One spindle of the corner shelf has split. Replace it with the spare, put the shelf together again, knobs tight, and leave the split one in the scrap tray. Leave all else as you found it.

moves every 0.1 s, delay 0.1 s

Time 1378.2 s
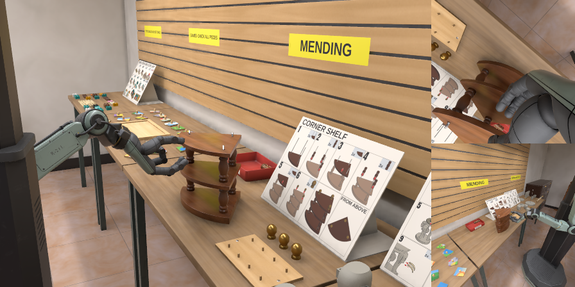C517 R473595536588493547504600508043t519525649i531587650m508587650r487548580e367591447

R508502483508509506500
R511503479509511508500
R511503479510512508500
R511502480510512507500
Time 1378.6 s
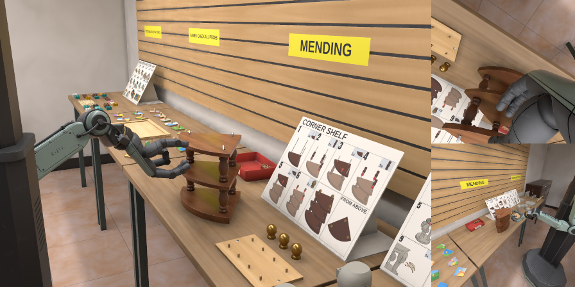C517 R476597529593496536497598517046t519524649i531589650m508589650r487548580e366591447

R511502481510512507500
R511502481510512507500
R510502482510512507500
R509503482510512507500
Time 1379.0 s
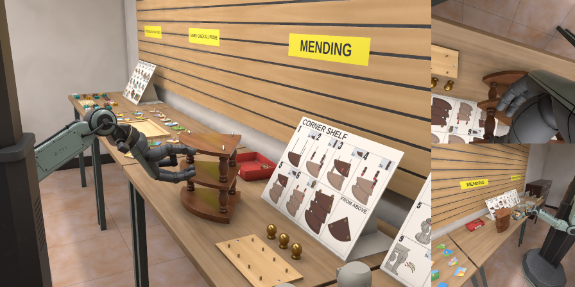C517 R482598520598503518491594534046t519524649i531589650m508589650r487548580e366592450

R509504481510511507500
R508503481510511507500
R507502482510512506500
R507502484511512506500
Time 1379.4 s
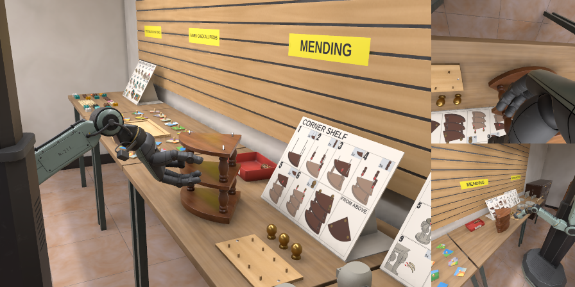C517 R486600511599513502488586550046t519524649i531589650m508589650r487548580e367592452

R508503485511512506500
R509505487510512506500
R510507489510512506500
R511507490510512506500
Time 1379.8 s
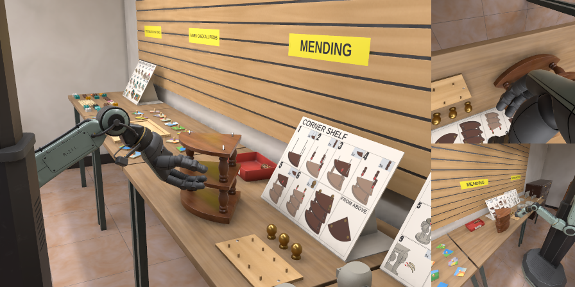C517 R489602503596523486491575565046t519524649i531589650m508589650r487548580e368592455

R512507491510512505500
R512507492511512505500
R512507493511512506500
R512508494510512506500
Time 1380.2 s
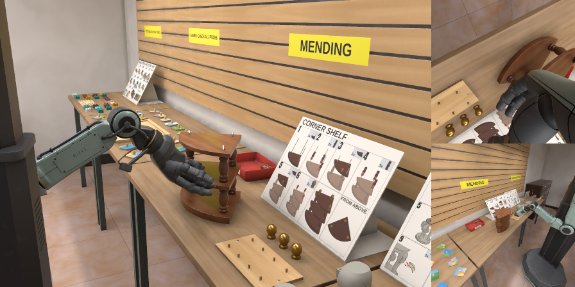C517 R494606499590534474499563578046t519524649i531589650m508589650r487548580e373593458

R513508494510513505500
R514507495511513505500
R514506496511512505500
R514507496510512505500
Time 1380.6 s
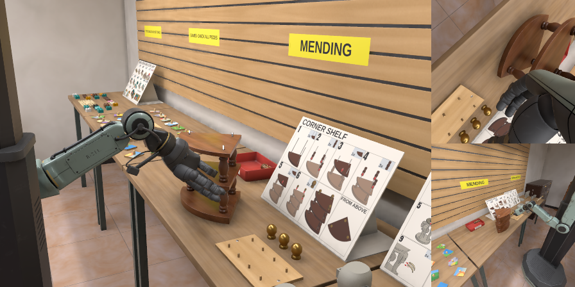C517 R500610496580547463510550586046t519524649i531589650m508589650r487548580e380593461

R514507496510512504500
R514507496510512504500
R514506496510512505500
R514505496510513505500
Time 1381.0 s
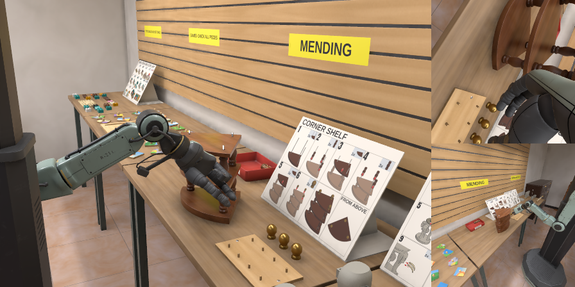C517 R506613494569559458524537590046t519524649i531589650m508589650r487548580e386593464

R515505496510513504500
R515504497510512504500
R515504496511512504500
R515504496511513504500
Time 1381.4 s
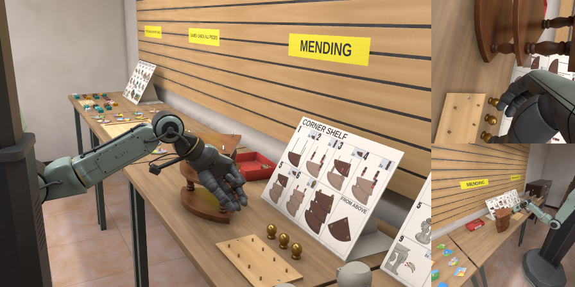C517 R512616492555571455539525588046t519524649i531589650m508589650r487548580e394592466

R515503496510513503500
R515502497509513503500
R515502497510513504500
R515502496510513504500
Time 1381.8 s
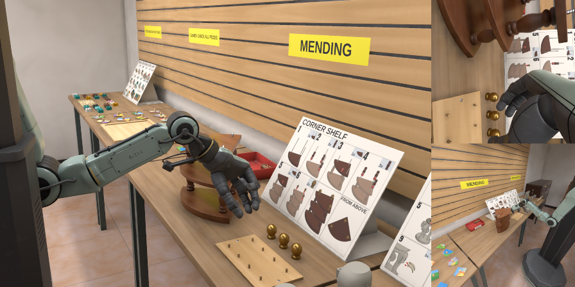C517 R518618490541580457556515582046t519524649i531589650m508589650r487548580e402590467

R515501495510513503500
R516500495510513503500
R515500494510513503500
R515499495510513503500
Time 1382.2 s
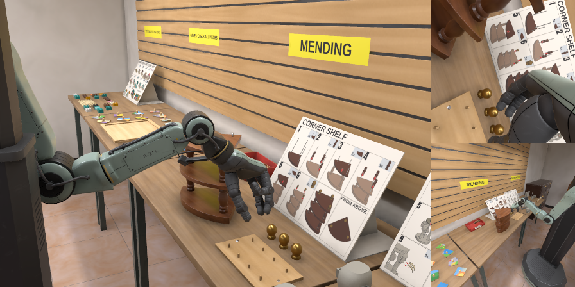C517 R525619489528589464571506570046t519523649i531589650m508589650r487548580e410588468

R516498495510513503500
R516499494509513503500
R515499494509513503500
R515498493510513503500
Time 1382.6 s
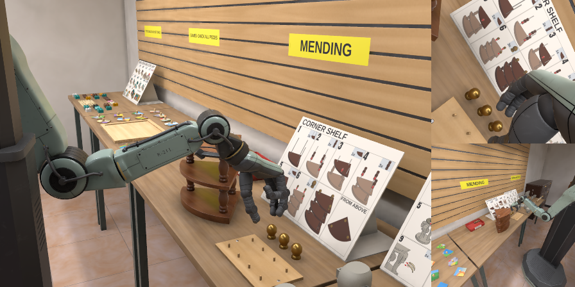C517 R531619487516595473584501555046t519523649i531589650m508589650r487548580e418585468

R516498492510513503500
R517497492509514503500
R517497493509514502500
R517497492509514502500
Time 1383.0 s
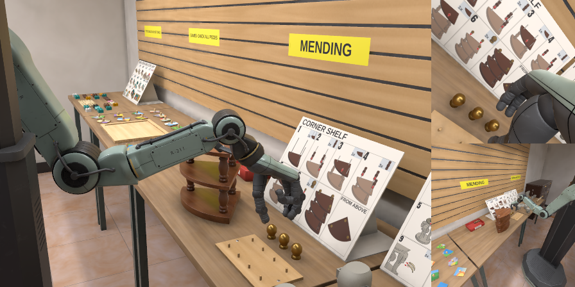C517 R538619484506599485593499536046t519523649i531589650m508589650r487548580e425582467

R516500491509513502500
R516511491507510502500
R516522491505508501500
R512525494503504500500
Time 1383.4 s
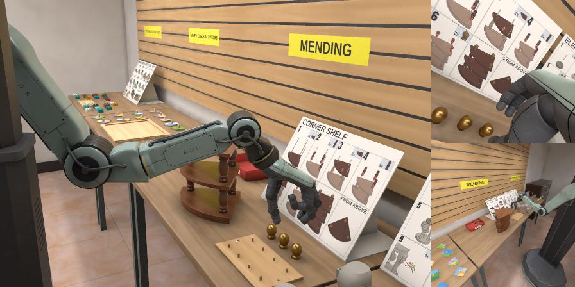C517 R546620481500600498599500517046t519523649i531589650m508589650r487548580e432578465

R506523498
R502513499
hold
R500500500
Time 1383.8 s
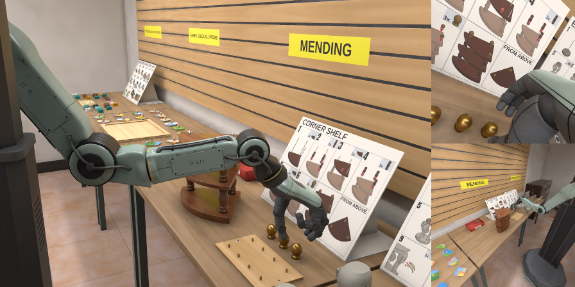C517 R549629480500600501599500514047t519523649i531589650m508589650r487548580e434576465

hold
hold
R500503500
R500507500
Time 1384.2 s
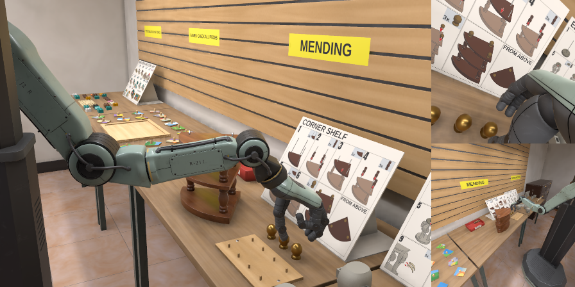C517 R549630480500600500599500514047t519523649i531589650m508589650r487548580e434577465

R500511501
R500513501
R499515501
R500515501
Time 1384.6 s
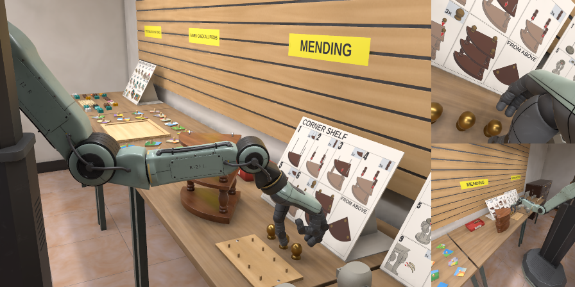C517 R549634480500600500599500514047t519523649i531589650m508589650r487548580e434577465

R500512501
R500507501
hold
R500501500
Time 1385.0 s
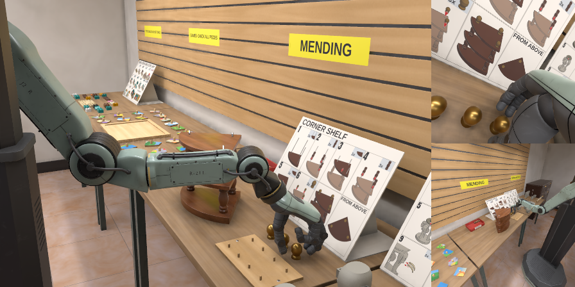C517 R549639480500600500599500514047t519523649i531589650m508589650r487548580e434576465

hold
hold
R500499499
R499498499
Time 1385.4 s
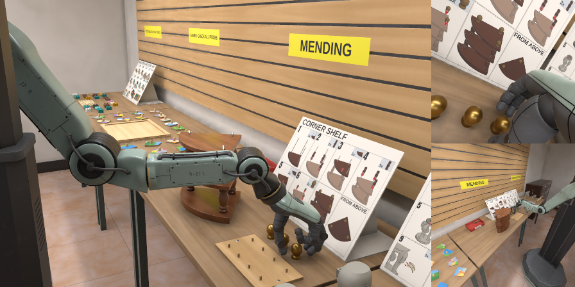C517 R550640480500600500599500514047t519523649i531589650m508589650r487548580e434576465

hold
hold
hold
Rt500505500i500495500m500496500
Rt500509500i500491500m500492500
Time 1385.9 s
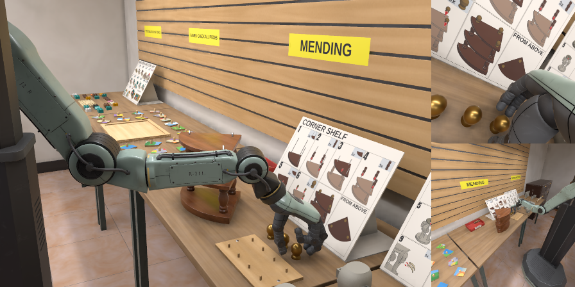C517 R549639480500600500599500514046t519524649i531589650m508589650r487548580e434577465

Rt500512500i500489500m500490500
Rt500506500m500494500
Rt500505500i500494500m500494500
Rt500504499i499496499m500497499
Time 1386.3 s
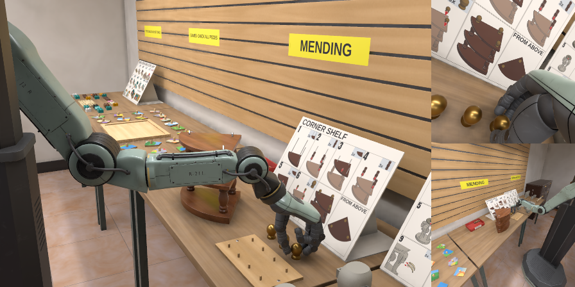C517 R549639480500600500599500514025t520534649i531577650m508579650r487548580e434577465

Rt501516495i499491497m500492497r500500497
Rt501517495i498491497m499492497r500500496
Ri499492498
Rt502516495i498491497m499491497r500500497
